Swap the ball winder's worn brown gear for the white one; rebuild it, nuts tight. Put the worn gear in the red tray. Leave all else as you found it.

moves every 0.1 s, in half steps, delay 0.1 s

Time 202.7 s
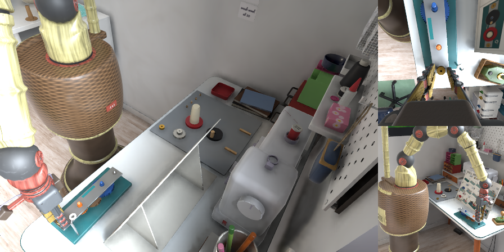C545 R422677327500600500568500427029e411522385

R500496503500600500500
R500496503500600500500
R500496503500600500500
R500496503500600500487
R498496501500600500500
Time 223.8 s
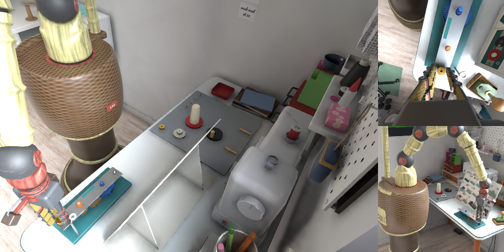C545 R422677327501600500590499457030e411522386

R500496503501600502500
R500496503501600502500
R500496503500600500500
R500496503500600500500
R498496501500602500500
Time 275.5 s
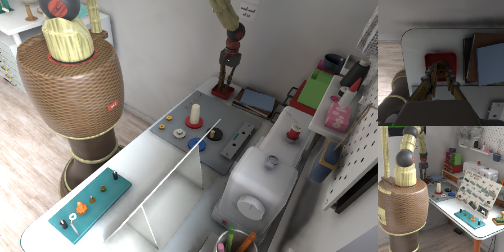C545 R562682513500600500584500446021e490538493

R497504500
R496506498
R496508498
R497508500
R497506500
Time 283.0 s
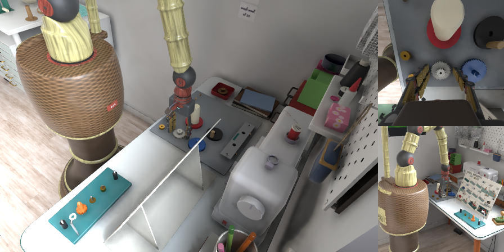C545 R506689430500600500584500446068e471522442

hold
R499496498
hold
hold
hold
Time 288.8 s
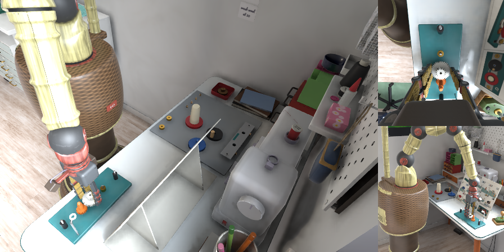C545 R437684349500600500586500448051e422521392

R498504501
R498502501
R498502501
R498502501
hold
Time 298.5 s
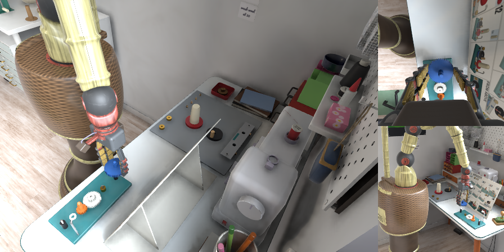C545 R450669366500600501581500441068e426507407

R462544464498502501500
R482546484
R496532495
R500514503
R500502503
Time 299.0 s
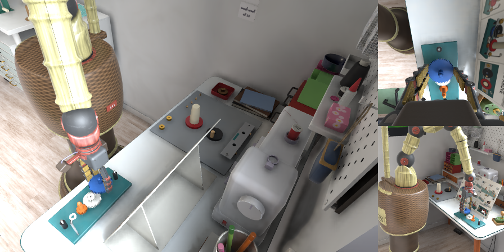C545 R443679359500600500580500440068e426515399

hold
hold
hold
hold
R501496504
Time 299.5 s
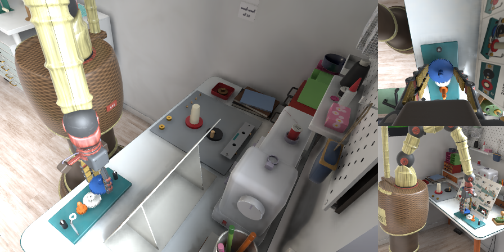C545 R443679359500600500580500440068e425515399

hold
hold
hold
R500498503
R500500503
R500504503
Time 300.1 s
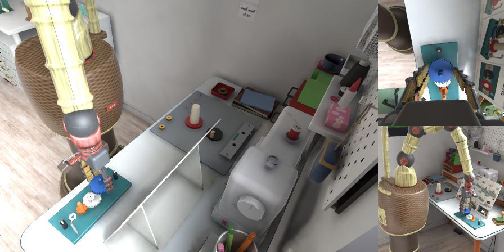C545 R443680360500600500580500440068e426515399

R501506502
R500506503
R498506501
R497508503
R498508504
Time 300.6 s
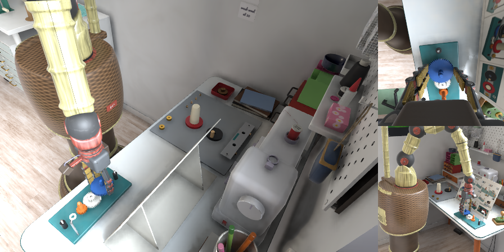C545 R443682359500600500580500440068e426517398

R498508504
R500506503
hold
R498498504
hold
hold
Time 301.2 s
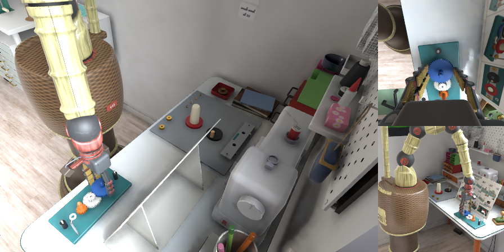C545 R443684360500600500580500440068e427519397

R497500503500500500517
hold
hold
hold
hold
hold
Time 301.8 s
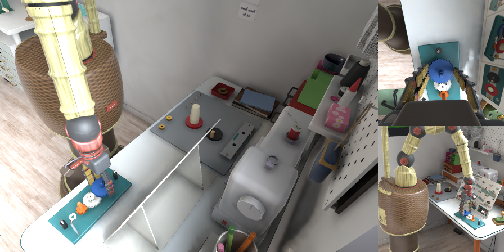C545 R443685360500600500580500440075e427519397

R501494502
hold
hold
hold
R498480501
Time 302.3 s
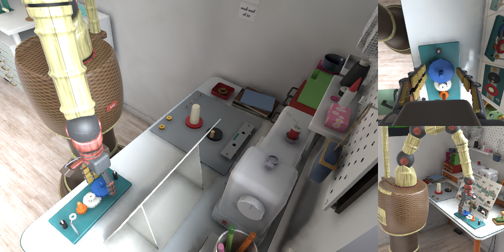C545 R443684360500600500580500440086e427519397

R501460504500500500480
R510438512
R523428525
R547446547
R569472567
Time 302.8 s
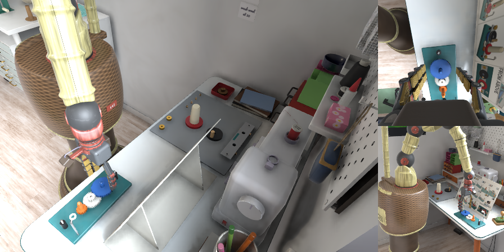C545 R447671363500600499580499440083e427508407

R580492577
R581498578502498499500
R579498580
R579498580
R581498581
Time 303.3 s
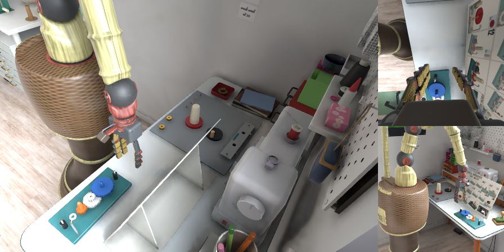C545 R468670383499600499581500441066e441506419

R581500581
R581500581
R579500580
R583498574502498499500
R586498569
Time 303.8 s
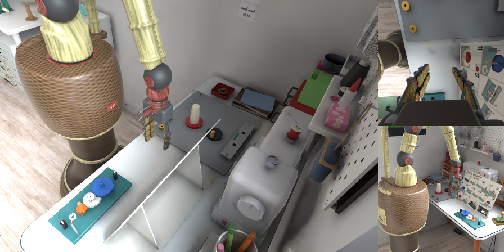C545 R490670404499600499581500441066e454507431

R591498562
R597500554
R601500543
R603498536
R606498527
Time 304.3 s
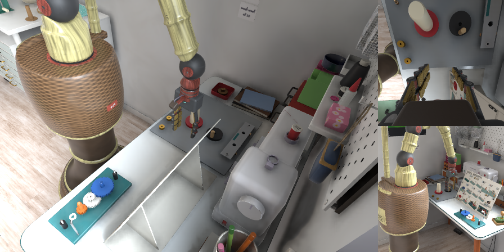C545 R516670418499600499581500442066e467513440

R606498521
R606498518
R607498515
R607498515500498497500
R605498514
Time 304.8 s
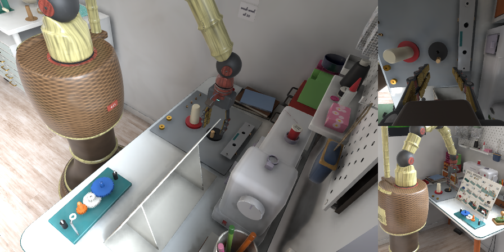C545 R546670423498600499581501442066e481524444

R604504515
R597516513
R567542509
R534562503
R508556501
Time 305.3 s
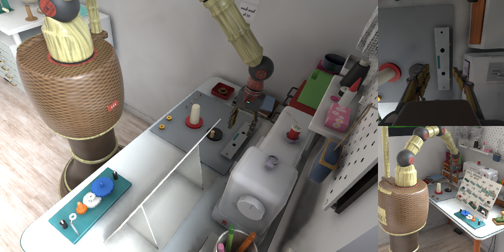C545 R570677427498600499582501442066e493542445

R499534498
R494512499
hold
R497498500
hold
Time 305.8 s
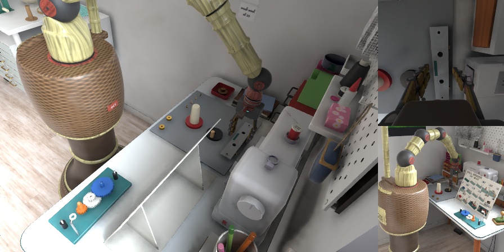C545 R571684427500600499582500442066e494545445

hold
hold
R496494498
R495494497
hold
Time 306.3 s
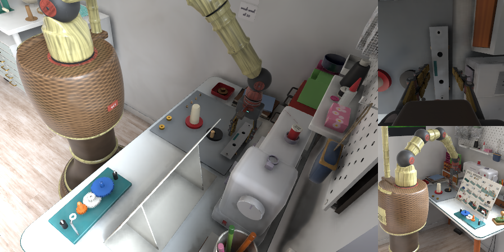C545 R571684426500600499582500442066e494545445

hold
hold
R493504498
R491514495
R491518495
R497512497
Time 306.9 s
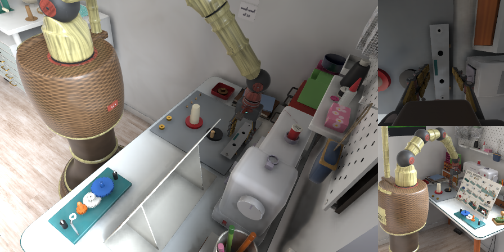C545 R570687426499600499582500442066e494547444

R499504498
hold
R497496500502498499472
hold
R497496500500500500500
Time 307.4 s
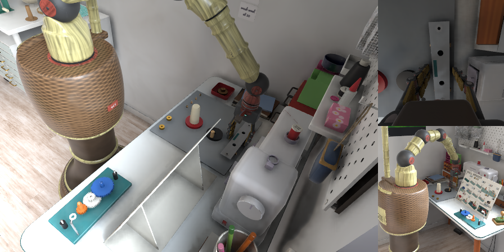C545 R570689426500600500582500443066e494548444

hold
R497496500
hold
hold
hold
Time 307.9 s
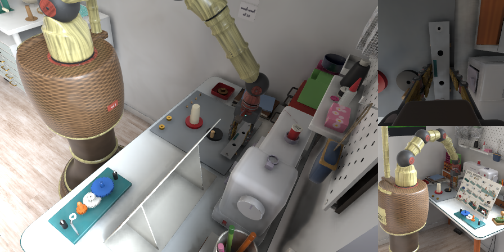C545 R570689426500600500582500443047e495548444

hold
hold
hold
hold
R497480500
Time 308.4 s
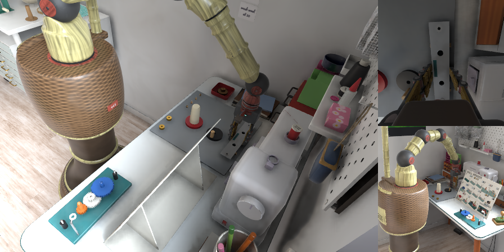C545 R570689426500600500582500443047e495548444

R497460500
R499432498
R497412500
R500396500
R497390500
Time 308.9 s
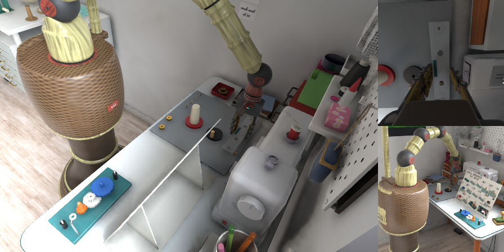C545 R570674426500600499582499443047e490535445

R496388501
R486392502
R455418506
R422448513
R399478516
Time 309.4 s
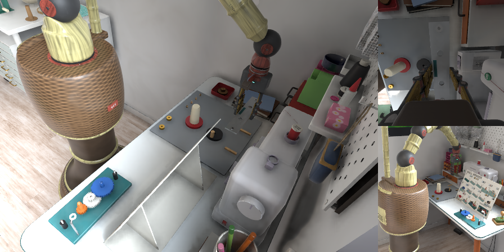C545 R564649427500600499582499443047e478516448

R394494513
R392504502
R394504489501498502500
R397504474
R399504457
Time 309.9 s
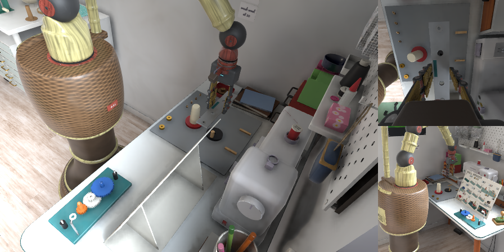C545 R535649428501600500582499443047e463504447

R406504443
R414502434
R418502430
R415504430498498501500
R414504428
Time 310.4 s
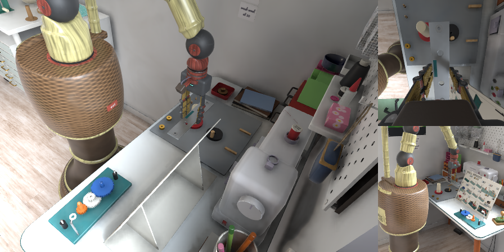C545 R511651411501600501583500444047e451499439

R414502428
R415504430
R415504430
R417502429497498503500
R414504428
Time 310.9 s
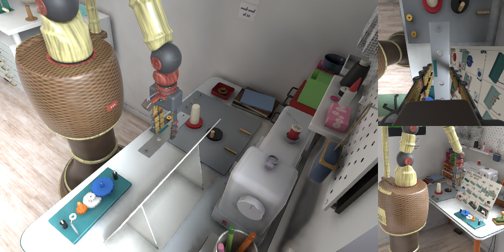C545 R489653393501600501583500444047e441498429

R417504429
R417504429
R415504430
R415504430
R415504430
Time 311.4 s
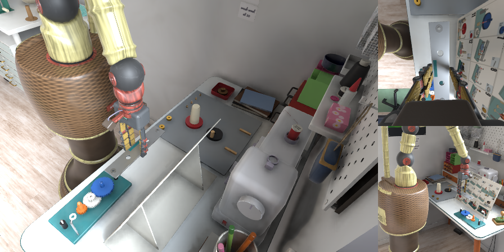C545 R466655374501600500584500445047e430499419

R415504430498498501500
R415502430
R418506430
R423520436
R433538444
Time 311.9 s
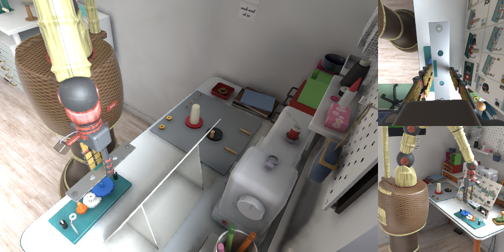C545 R444658355501600500584499446047e420503407

R458558465
R483568486
R496556498
R500534500
R501512502
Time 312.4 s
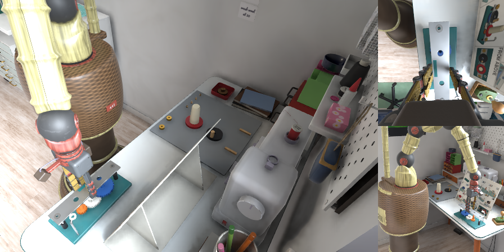C545 R436673348500600500584500446047e419513397

hold
hold
hold
hold
hold
R500496503
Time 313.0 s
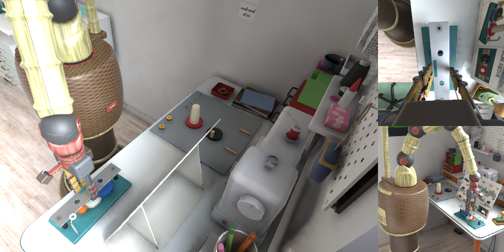C545 R436674348500600500584500446047e419514397

R501496504
hold
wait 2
R500498503
R500500503
R498502504
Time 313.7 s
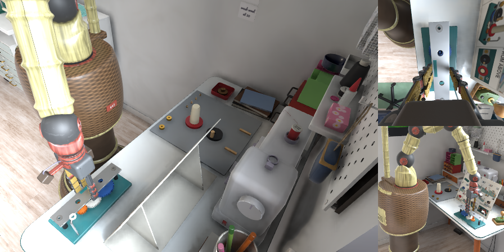C545 R436675349500600500584500446047e420514397

R498504501
R498506501
R500508503
R500508503
R500506503
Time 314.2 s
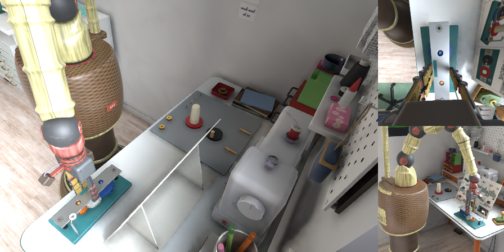C545 R436677349500600500584500446047e420516395

R498506501
R498506501
R500506503
R500504503
R500502503
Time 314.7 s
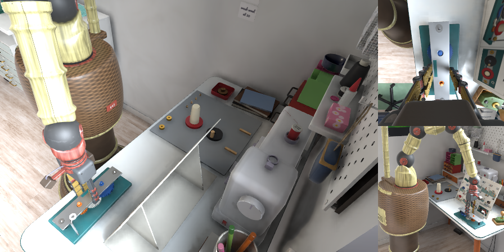C545 R436680349500600500584500446047e421518394

R498500501
hold
hold
R500498503
hold
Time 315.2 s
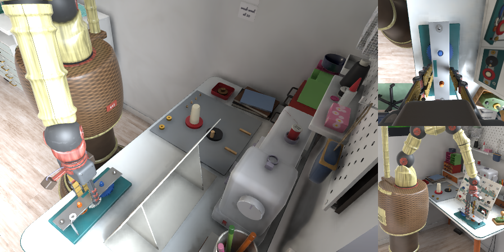C545 R436681349500600500584500446047e421518394

hold
R500498503500498500519
hold
R500498503500500500500
hold
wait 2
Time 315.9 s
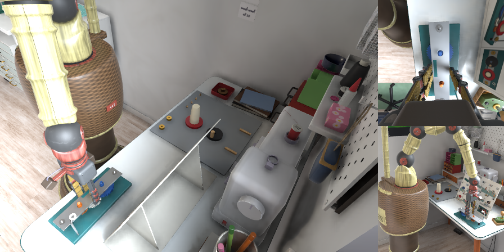C545 R436681349500600500584500446051e421519394

hold
hold
hold
hold
R500480503
R501460504500500500472
